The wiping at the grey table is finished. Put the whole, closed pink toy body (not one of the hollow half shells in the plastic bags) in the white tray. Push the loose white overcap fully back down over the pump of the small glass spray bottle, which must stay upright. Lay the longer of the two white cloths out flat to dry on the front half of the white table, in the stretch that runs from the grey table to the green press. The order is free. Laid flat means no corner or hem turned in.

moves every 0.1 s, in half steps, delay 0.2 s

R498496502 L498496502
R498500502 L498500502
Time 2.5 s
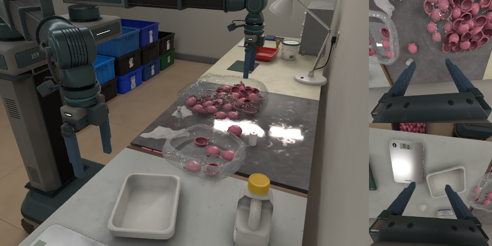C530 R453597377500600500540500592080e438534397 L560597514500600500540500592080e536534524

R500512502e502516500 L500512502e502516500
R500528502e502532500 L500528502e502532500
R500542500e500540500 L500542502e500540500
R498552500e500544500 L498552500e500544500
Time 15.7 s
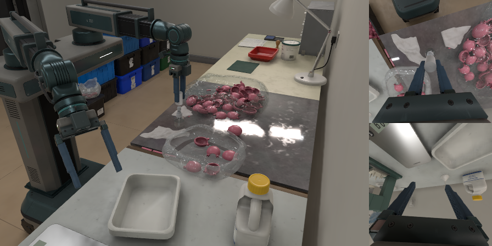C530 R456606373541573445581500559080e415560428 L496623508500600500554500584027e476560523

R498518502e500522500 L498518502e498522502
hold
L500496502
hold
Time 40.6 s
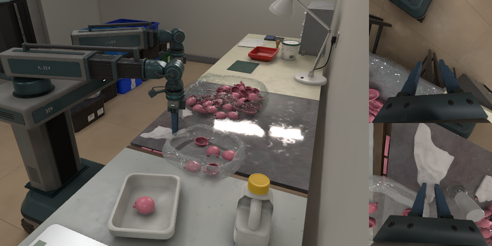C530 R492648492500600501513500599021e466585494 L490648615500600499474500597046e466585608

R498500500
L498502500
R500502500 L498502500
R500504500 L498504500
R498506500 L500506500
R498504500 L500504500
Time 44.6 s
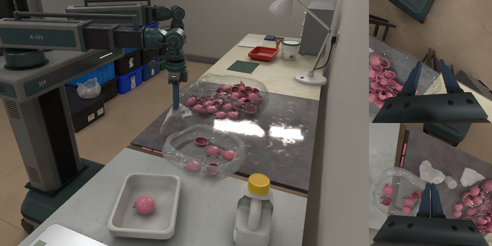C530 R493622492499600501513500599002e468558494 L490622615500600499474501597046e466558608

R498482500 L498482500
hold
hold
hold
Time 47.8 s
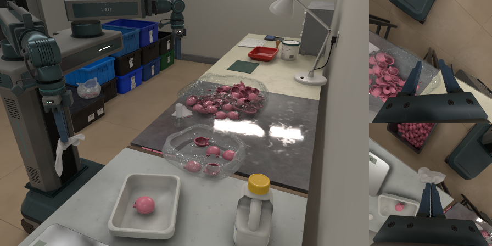C530 R417614425500600500484500599002e402551445 L490614615500600499474501597046e466551608

hold
R498500500 L498500500
R498508500e500510500 L498508500e500510500
R500522500e500524500 L500522500e500524500
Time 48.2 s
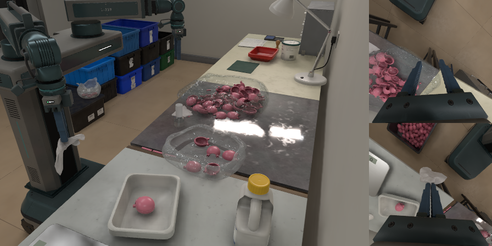C530 R417614425500600500484500599002e402551445 L490614615500600499474501597046e466551608

R500538500e500536500 L500538500e500536500
R500550500e500544502 L498550500e500544500
R498556500e500544502 L498554500e500544500
R498554502e500542502 L500554502e500542500
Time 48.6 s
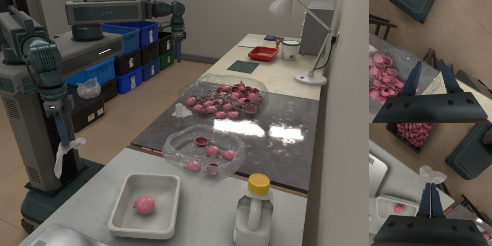C530 R417618425500600500484500599002e402556445 L490618615500600499474501597046e466556608

R500554502e500542502 L500554502e500542500
R500554500e500542500 L498554500e500542500
R498554500e500542500 L498554500e500542500
R498554500e500544500 L500554500e500544500
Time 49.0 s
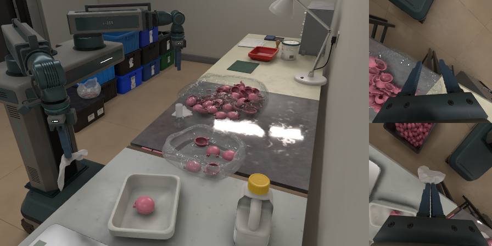C530 R417629425500600500484500599002e402566445 L490629615500600500474500597046e466566608

R500554500e500542500 L500554500e500542500
R500552500e500542500 L500552500e500542500
R498542500e500542502 L498542500e500542500
R498528500e500530502 L498528500e500530500
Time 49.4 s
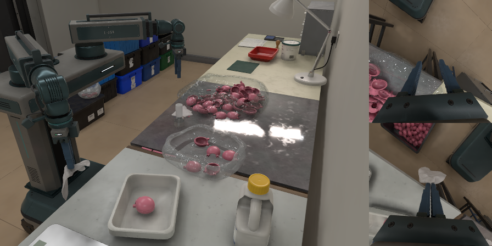C530 R417637425500600500484500599002e402576445 L490637615500600499474501597046e466576608

hold
hold
hold
R518498503
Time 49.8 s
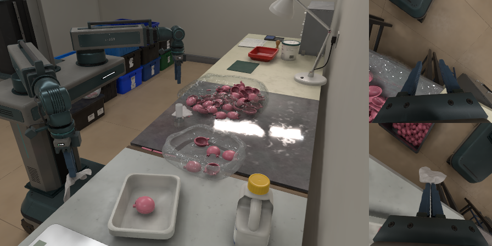C530 R417645425500600500484500599002e402582445 L490645615500600499474501597046e466582608

R540498507
R557498510
R567498511
R571498511
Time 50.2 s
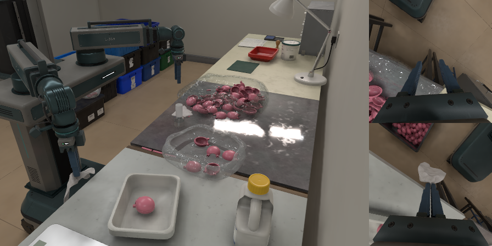C530 R421645425500600500484500599002e405582445 L490645615500600499474501597046e466582608

R573498511
R573498511
R571498511
R571498511
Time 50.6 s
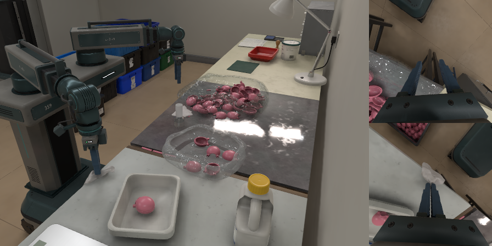C530 R435645428500600500484500599002e419582446 L490645615500600500474500597046e466582608

R571498511
R565498511
R560498508500502500500
R546498507
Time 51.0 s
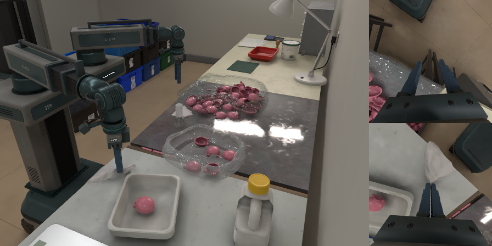C530 R453645431500600500484500599002e433582446 L490645615500600500474500597046e466582608

R534498504
R518498503
hold
hold
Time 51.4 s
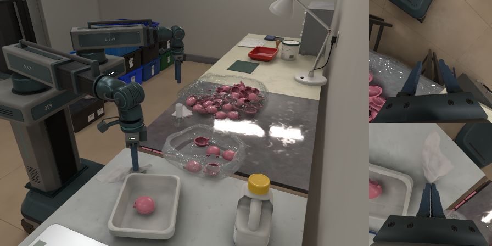C530 R464645432499600500485500599002e443582447 L490645615500600499474500597046e466582608

hold
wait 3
R498498502
hold
hold
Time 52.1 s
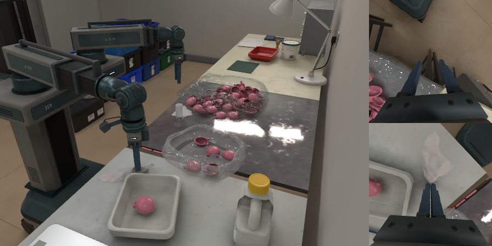C530 R465645432500600500484500599002e444582447 L490645615500600499474501597046e466582608

R500498500
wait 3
R498500500 L500500502
R498504500 L500504502
R498506500 L498506500
R500506500 L498506500
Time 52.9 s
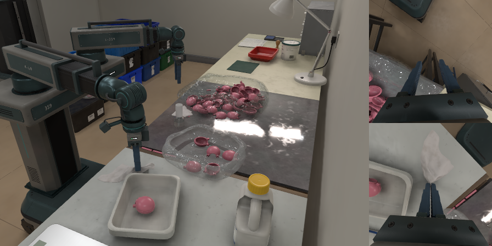C530 R465645433500600500484500599002e444582447 L490645615500600499474501597046e466582608

R500506500 L498506500
R498506500 L498506500
R498506500 L498506500
R498506502 L500506500
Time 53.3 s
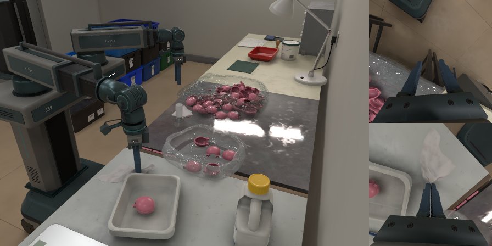C530 R465647432500600500484500599002e444584447 L490647615500600499474501597046e466584608

R500506502 L500506500
R500506500 L498506500
R498504500 L498504500
R498502500 L500502500
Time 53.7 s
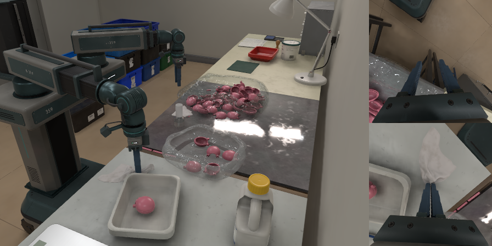C530 R465649433500600500484500599002e444586447 L490649615500600499474501597046e466586608

R498502500 L500502502
hold
R500498500 L500498498
hold
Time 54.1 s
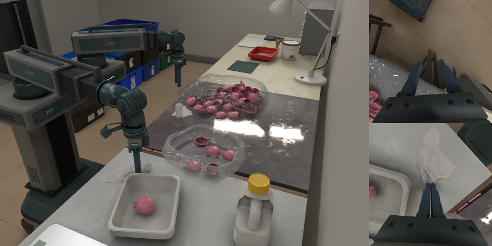C530 R465650433500600500484500599002e444587447 L490650615500600499474501597046e466587608

hold
L498498500
hold
R500498500500500500508
